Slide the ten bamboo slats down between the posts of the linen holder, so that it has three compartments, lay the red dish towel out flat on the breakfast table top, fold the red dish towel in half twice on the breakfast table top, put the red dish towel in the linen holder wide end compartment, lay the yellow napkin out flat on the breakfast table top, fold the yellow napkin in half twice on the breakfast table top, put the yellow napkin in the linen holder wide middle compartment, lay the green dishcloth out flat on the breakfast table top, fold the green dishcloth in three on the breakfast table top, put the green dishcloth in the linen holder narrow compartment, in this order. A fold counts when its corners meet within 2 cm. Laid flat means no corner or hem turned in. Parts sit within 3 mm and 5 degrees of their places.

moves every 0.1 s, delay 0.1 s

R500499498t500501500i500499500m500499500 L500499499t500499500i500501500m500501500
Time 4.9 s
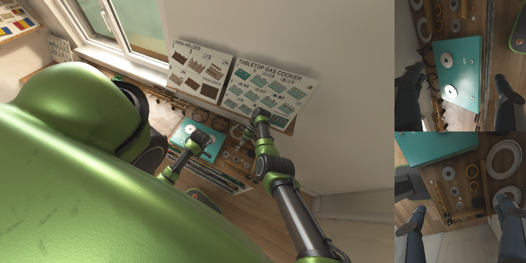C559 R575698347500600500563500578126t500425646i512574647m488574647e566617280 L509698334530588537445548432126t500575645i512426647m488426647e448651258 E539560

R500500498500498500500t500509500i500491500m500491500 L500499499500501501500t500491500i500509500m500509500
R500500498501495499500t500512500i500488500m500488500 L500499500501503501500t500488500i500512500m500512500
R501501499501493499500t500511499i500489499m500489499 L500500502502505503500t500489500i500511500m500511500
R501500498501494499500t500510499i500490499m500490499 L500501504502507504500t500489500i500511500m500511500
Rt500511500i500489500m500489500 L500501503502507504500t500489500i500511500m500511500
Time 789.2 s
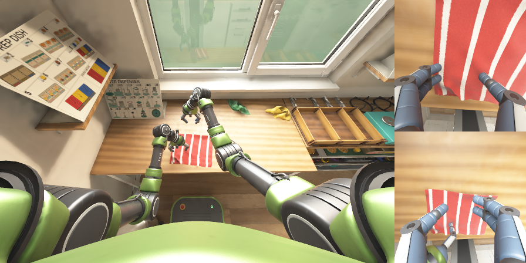C558 R489675380504600500600496509045t500468645i512531647m488530647e533633301 L468703342498600500600502498069t500544646i512458646m488457646e445654257 E500558

L502514502
L501512501
L501510500
hold
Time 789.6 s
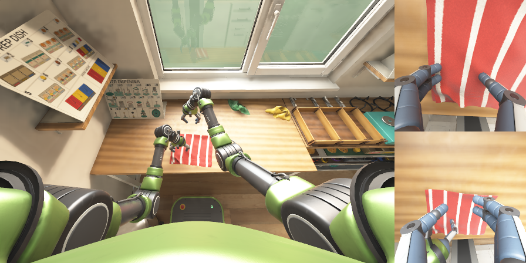C558 R489675380504600500600496509045t500468645i512531647m488530647e533633301 L469707343498600499600502496069t500544646i512458646m488457646e445653258 E500558

L500503499
Lt500501500
hold
hold
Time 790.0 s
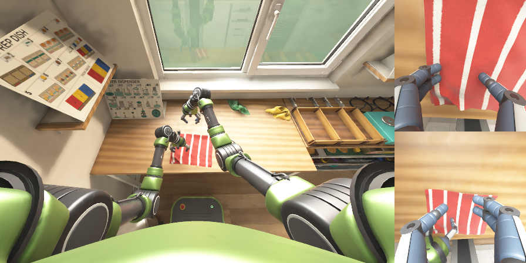C558 R489675380504600500600496509045t500468645i512531647m488530647e533633302 L469708344498600500600502496069t500543646i512457646m488457646e445653258 E500558

L501502497500499500500i500499500
L501502495500498500500t500501500
L501502491500496500500
L501503488500495501500
L502502485500494501500t500501500
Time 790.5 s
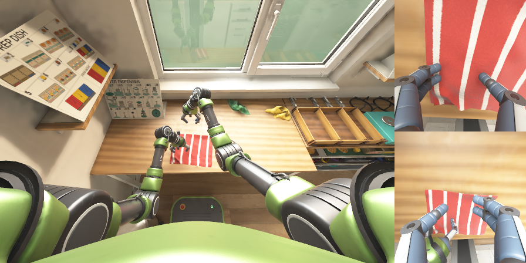C558 R489675380504600500600496509045t500468645i512531647m488530647e533633302 L469709343499600500600501498070t500544645i512457646m488457646e445654257 E500558

L502502484500493500500
L502502482499493500500i500500501
L503502482499492500500
L503502481499492500500m500501501
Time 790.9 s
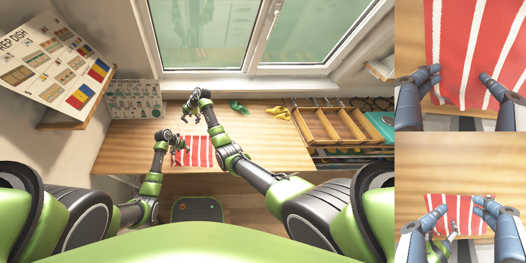C558 R489675380504600500600496509045t500468645i512531647m488530647e533633302 L470709339499600500600501505071t500544645i512457646m488457646e444654252 E500558

L503502479500492500500
L503502479500492500500
L504502479500492500500
L505502480499491500500
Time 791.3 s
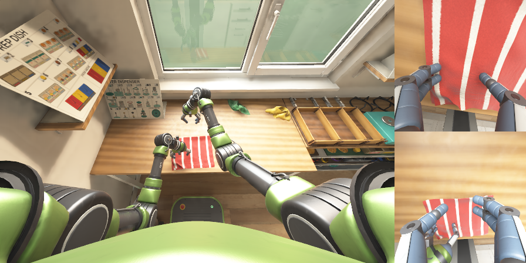C558 R489675380504600500600496509045t500468645i512531647m488530647e533633302 L471708334498600500599502513071t500545645i512457647m488457647e444654245 E500558

L505501480499491500500
L505502481500492500500t500500501
L505502482500492499500
L505502481500492499500
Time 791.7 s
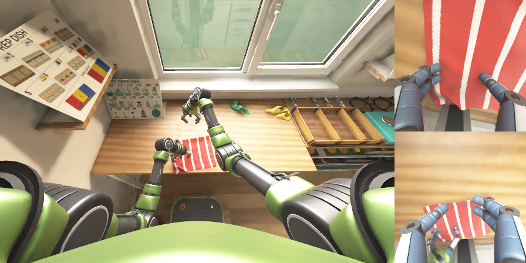C558 R489675380504600500600496509045t500468645i512531647m488530647e533633302 L472708328498600500597502522070t500545645i512457647m488457647e443654239 E500558

L505502481499492500500i500500499m500500499
L504502482499492500500t500499500
L504502484500493500500
L503502487500494500500
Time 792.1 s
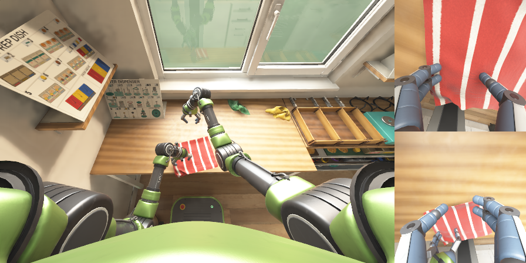C558 R489675380504600500600496509045t500468645i512531647m488530647e533633302 L474708323499600500595502530070t500545646i512457646m488457646e441654233 E500558

L503502489
hold
L501501495499499501500i500500501
Lm500500501
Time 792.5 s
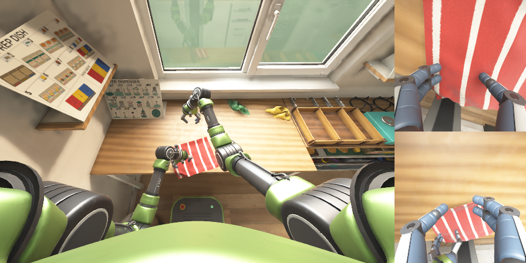C558 R489675381504600500600496509045t500468645i512531647m488530647e533633302 L474708320499600500594501535070t500544646i512457646m488457646e440653230 E500558

hold
Lt500499499
hold
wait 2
Li500499500
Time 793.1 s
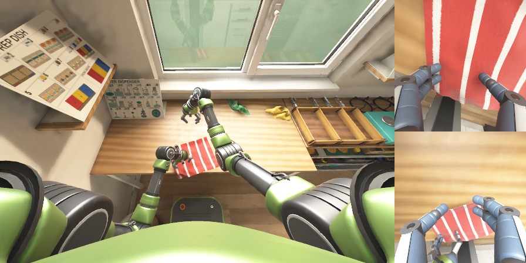C558 R489675380504600500600496509045t500468645i512531647m488530647e533633302 L474708320498600499593502536069t500544645i512457647m488457647e440653230 E500558

Lt500503501i500496500m500496500
R499499498 L501498498t500513500i500486499m500486499
R497499498 L501494497t500524500i500475499m500475499
R494500496 L501488498t500526499i500475498m500474498
R491500495 L500483498t500513499i500489499m500489499
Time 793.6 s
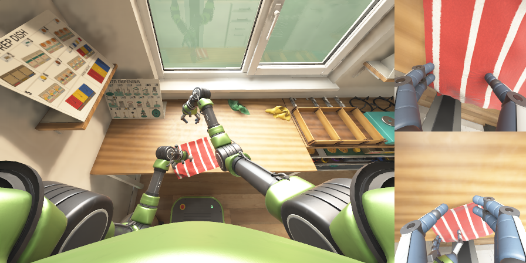C558 R488675380504600500600496509045t500468645i512531647m488530647e533633302 L475708320498600499593502536104t500561646i512439647m488439647e440653230 E500558

R489500492 L499481498501500497500t500501500i500501500m500501500
R487499491 L498482496502501495500t500495501i500505501m500505501
R486499489 L497485491503502492500
R485498489 L495487486503503490500
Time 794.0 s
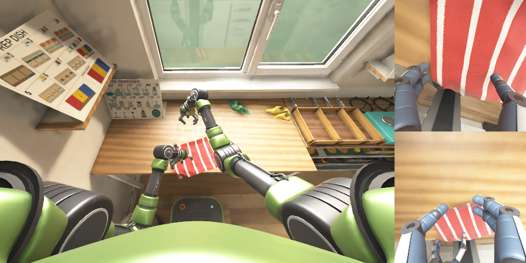C558 R484675378504600500600496509045t500468645i512531647m488530647e532633301 L474702319501600500594499535113t500566646i512436646m488435646e440653228 E500558

R485499487500498500500 L492488481504503489500t500499500m500501500
R485500486500497500500 L491489477504504488500
R483502484500495500500 L490490476504504488500
R482505482501495499500 L490491476504504488500
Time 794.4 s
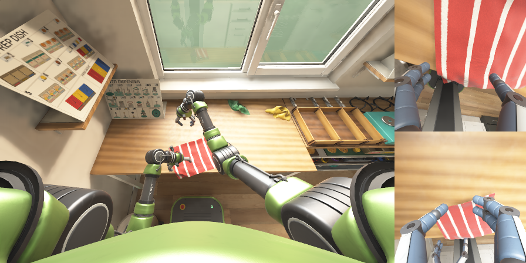C558 R480675375504600500599496511045t500468645i512531647m488530647e530634299 L472699313513599504594486531110t500564646i512437647m488437647e441651221 E500558

R480509479501494499500 L491494477503503489500
R479512476500494499500 L492496479503503490500
R478514473500494499500 L494500483502502493500
R478515471500494499500 L495503486
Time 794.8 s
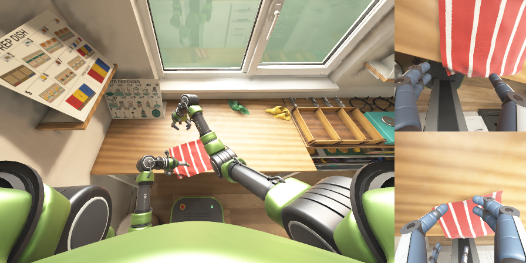C558 R474677369505600501599495516045t500468645i512531647m488530647e528635296 L470697308524597507593475528110t500564646i512437647m488437647e446649213 E500558

R477517468500494499500 L495508489501500498500
R475518466500494500500 L495512490
R473519464500494500500 L495516492
R472520463500494500500 L496520493
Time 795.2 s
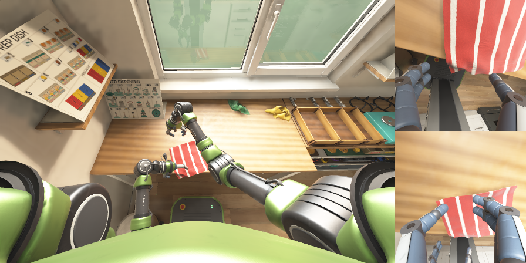C558 R466683359506600501597494523045t500468645i512531647m488530647e526638291 L468699304528596508592470527110t500564646i512437647m488437647e449647209 E500558

R475518466500495499500 L497520495
R480516471500496499500 L498518497
R488511481 L498512499
hold
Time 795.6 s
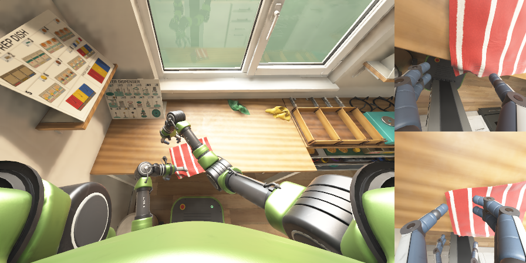C558 R458689349507600502596493528045t500468645i512531647m488530647e524640285 L467705302529595508592470527110t500564646i512437647m488437647e450647209 E500558

hold
hold
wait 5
L502502498t500508500i500492500m500492500
L503505498500501499500t500511500i500489500m500490500
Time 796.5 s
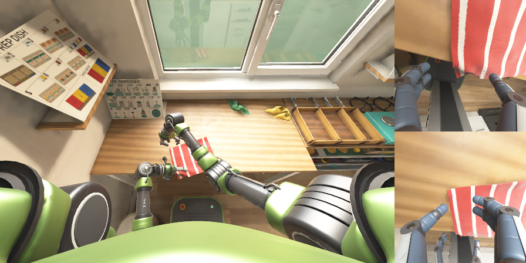C558 R457690347507600502595493529045t500468645i512531647m488530647e524641284 L466706302528596508592470527111t500565646i512436647m488436647e451647209 E500558

L506509498501501498500m500491500
L508511498501502497500i500497500
L511512499501502496500m500499500
L512511499501502496500
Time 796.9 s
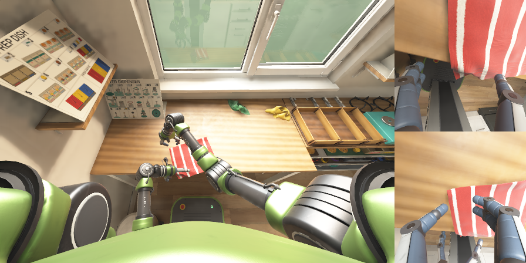C558 R457690347507600502595493529045t500468645i512531647m488530647e524641284 L468709302531595508591468525126t500575646i512426647m488425646e450647209 E500558

L513509499501501496500
L515507499501501496500
L516505499501501497500
L518503500501501498500
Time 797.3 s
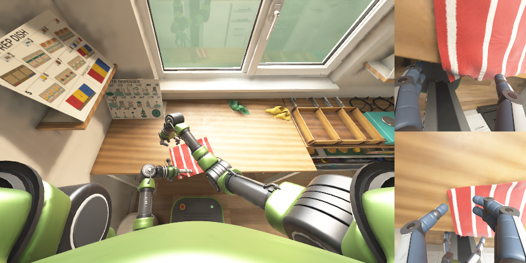C558 R457690347507600502595493529045t500468645i512531647m488530647e523641284 L472712302535593509590464524126t500575646i512426647m488426647e449647210 E500558

L520501501
L522501502
L523501502
L523501503
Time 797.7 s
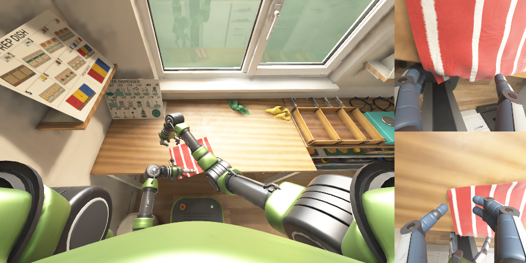C558 R457690347507600502595493529045t500468645i512531647m488530647e523641284 L478713303536593509590463523126t500575646i512426647m488426646e445648210 E500558

L521500502
L518499502
L514497501
L510495500
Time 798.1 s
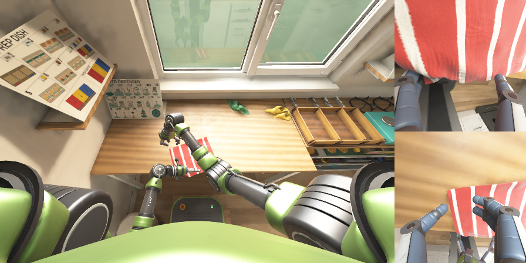C558 R457690347507600502595493529045t500468645i512531647m488530647e524641284 L485713304536593509590463523126t500575646i512426647m488426646e440648211 E500558

L508491500
L506488499
L506487499
L505487499
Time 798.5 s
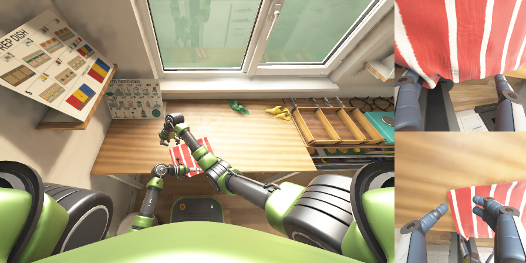C558 R457690347507600502595493529045t500468645i512531647m488530647e524641284 L487711304536593509590463523126t500575646i512426647m488426646e439648211 E500558

L504487500499499502500
L503488500499499504500
L503488501499499505500
L503489501499499505500
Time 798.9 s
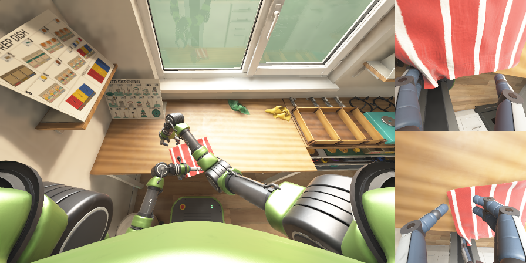C558 R457690347507600502595493529045t500468645i512531647m488530647e524641284 L488707304534594508591465524126t500575646i512426647m488426646e437648211 E500558

L502490500499499505500
L502492499
hold
L501497499500500501500
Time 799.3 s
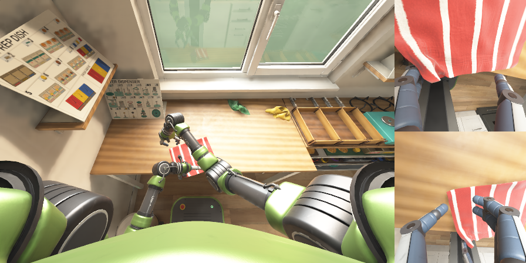C558 R457690347507600502595493529045t500468645i512531647m488530647e524641284 L488704304529595508592470525126t500575646i512426647m488426646e436648212 E500558

hold
hold
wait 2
L500501499500500501500t500491500i500509500m500509500
L498501499t500488500i500512500m500512500
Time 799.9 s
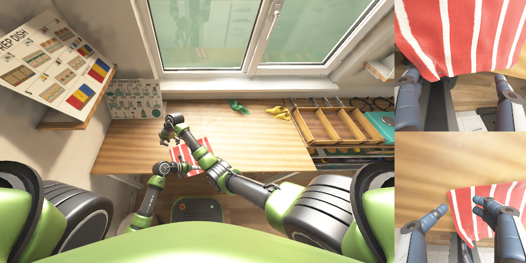C558 R457690347507600502595493529045t500468645i512531647m488530647e524641284 L488704304528596508592470525126t500575646i512426647m488426647e435648212 E500558

L497502499499500502500t500490500i500511500m500511500
L497501499t500490499i500510499m500511499
L497502499499500502500t500490500i500510500m500510500
L497502498500500502500t500493501i500505501m500505501
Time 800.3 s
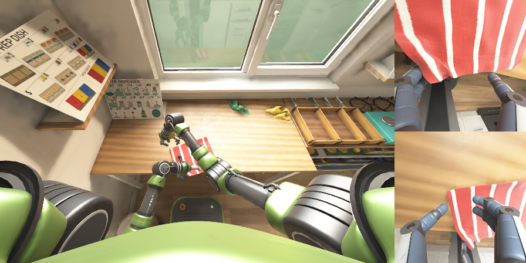C558 R457690347507600502595493529045t500468645i512531647m488530647e524641284 L487704304527596507593472525100t500560646i512442647m488443647e436648212 E500558

L496502498500500502500t500499500i500502500m500503500
L496501498500500502500t500496500i500504500m500504500
L496501498500500502500t500484500i500513500m500514500
L496501498500500502500t500500499i500501500m500501500
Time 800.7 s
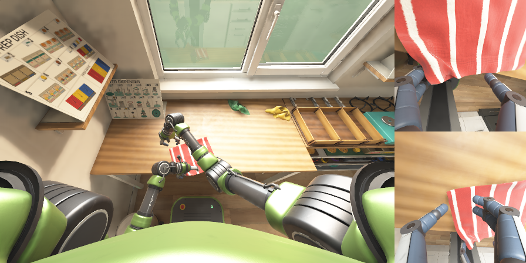C558 R457690347507600502595493529045t500468645i512531647m488530647e524641284 L486705304525597507593474525088t500554646i512448647m488448647e436648212 E500558

L497501498t500504499m500496500
L498500498t500507499
Li500497499
hold
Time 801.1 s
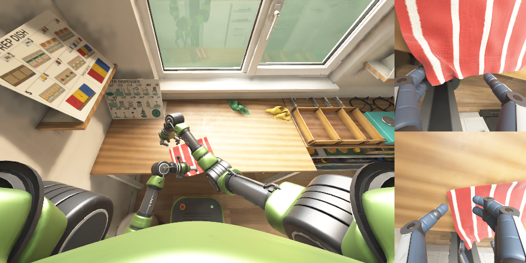C558 R457690347507600502595493529045t500468645i512531647m488530647e524641284 L485705303524597507594475525088t500554646i512448647m488448647e436648211 E500558

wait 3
L499500499499500501500t500493500i500507500m500506500
L498501499t500488500i500513500m500511500
L497501499499500502500t500488500i500513500m500511500
L496502498500500502500t500488500i500512500m500511500
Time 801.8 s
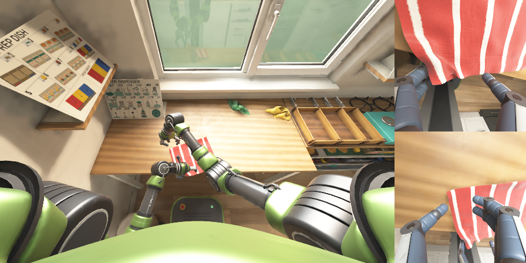C558 R457690347507600502595493529045t500468645i512531647m488530647e524641284 L484705303523597506594476525083t500550646i512450646m488450647e436648212 E500558

L496502498500500502500t500495500i500505500m500511500
L496502497500500502500t500495500i500505500m500505500
L496501497500500502500t500496500i500504500m500505500
L496501497500500502500t500492499i500506500m500505499
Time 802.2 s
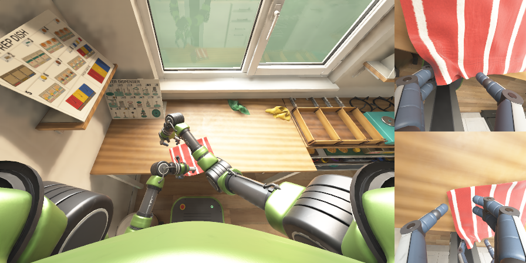C558 R457690347507600502595493529045t500468645i512531647m488530647e524641284 L483706303521598506594478525057t500538646i512463646m488464647e436648211 E500558

L495501498499500502500t500498500i500502500m500502500
L495501498499500502500t500493499i500506499m500506499
Lt500502500i500500501m500499500
L498500499i500499500m500499500
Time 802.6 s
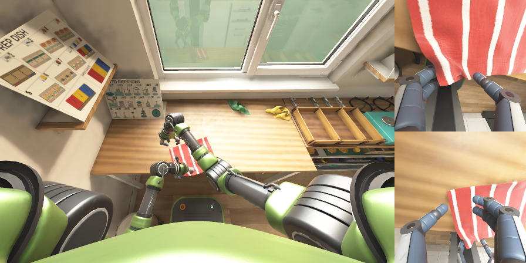C558 R457690347507600502595493529045t500468645i512531647m488530647e524641284 L481707302519598505595480526047t500532645i512468646m488468647e437648211 E500558

hold
Li500499500
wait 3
L499500499t500496500i500505500m500505500
L498500499500500501500
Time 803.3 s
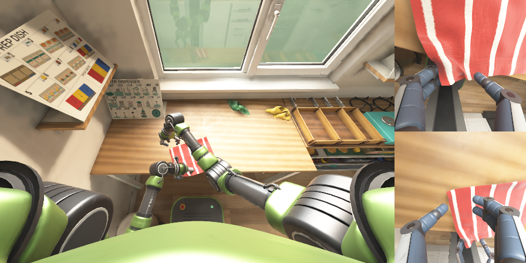C558 R457690347507600502595493529045t500468645i512531647m488530647e524641284 L480707302519598505595481526050t500534645i512467647m488467646e437648211 E500558

L497500499t500496500i500505500m500505500
L496499498500500502500t500496500i500505500m500505500
L496499498t500496500i500505500m500505500
L496500498500500502500t500496500i500505500m500505500
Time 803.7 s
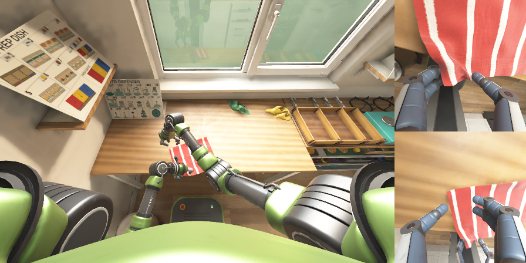C558 R457690347507600502595493529045t500468645i512531647m488530647e524641284 L479707302518598505595482526040t500530645i512473647m488473646e437648211 E500558

L496500498t500496500i500505500m500505500
L496500498t500496500i500505500m500505500
L496500498500500501500t500496500i500505500m500505500
L496501498499500502500t500496500i500505500m500505500
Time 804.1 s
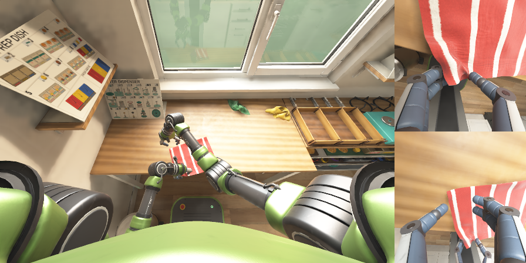C558 R457690347507600502595493529045t500468645i512531647m488530647e524641284 L478707302516599504595483526029t500525645i512478647m488479647e438647210 E500558

L496502498t500496500i500505500m500505500
L497502498t500496500i500505500m500505500
L497501499500500501500t500496500i500505500m500505500
L496500499500500501500t500496500i500505500m500505500
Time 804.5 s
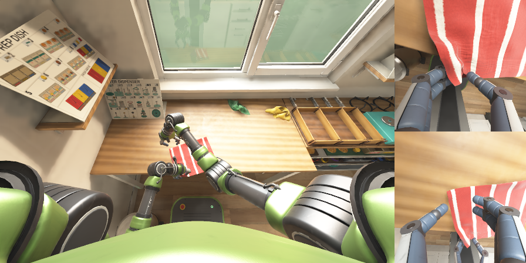C558 R457690347507600502595493529045t500468645i512531647m488530647e524641284 L476707301515599504595485526018t500520645i512484647m488485647e438647210 E500558

L497500499t500496500i500506500m500505500
L498500499500500501500t500496500i500506500m500505500
L500500499t500496500i500506500m500505500
Lt500496500i500506500m500505500
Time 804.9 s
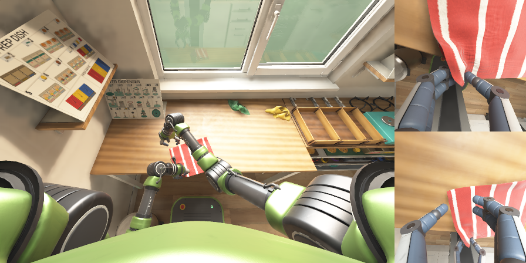C558 R457690347507600502595493529045t500468645i512531647m488530647e523641284 L475708301514599504596486526008t500515645i512490647m488491647e439647210 E500558

Lt500496500i500506499m500505500
Lt500495500i500506499m500506500
Lt500495500m500506500
Lt500498499i500503499m500503499
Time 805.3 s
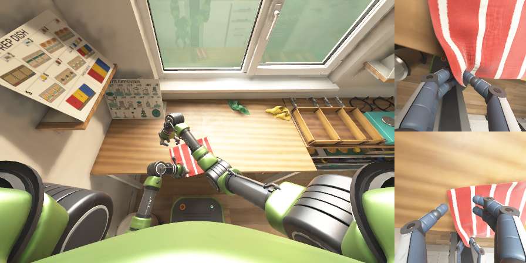C558 R457690347507600502595493529045t500468645i512531647m488530647e524641284 L475708301514599504596486526001t500513646i512495647m488495648e439647210 E500558

Lt500486493i500512494m500512494
Lt500475486i500521489m500520489
R499502498 L500498499t500468481i500526485m500525485
R497506496 L500495499500500501500i500526485
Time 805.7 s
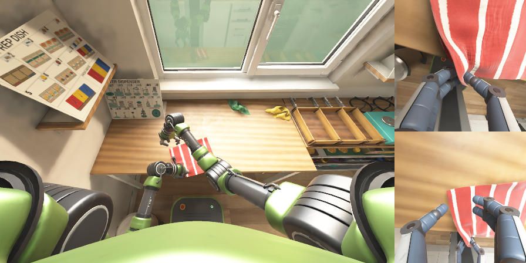C558 R457690347507600502595493529045t500468645i512531647m488530647e524641284 L475708301514599504596486526000t500512646i512496647m488498647e439647210 E500558

R495512493 L499491499500500502500
R492518490 L498487499499499503500
R491522488 L498485500499499503500
R491522487 L498484501499499504500
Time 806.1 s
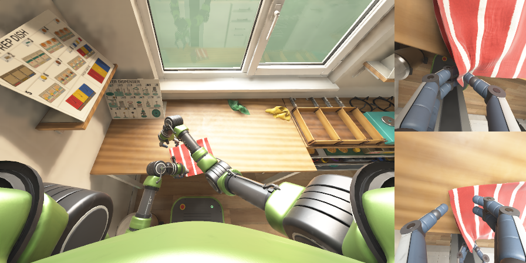C558 R455694345507600501595493529045t500468645i512531647m488530647e523641283 L475705301512599503596488526000t500511645i512496647m488498647e438647210 E500558

R493521488 L499486501499499504500
R495520491 L499489501499499504500
R497519494 L500493501
R499518496
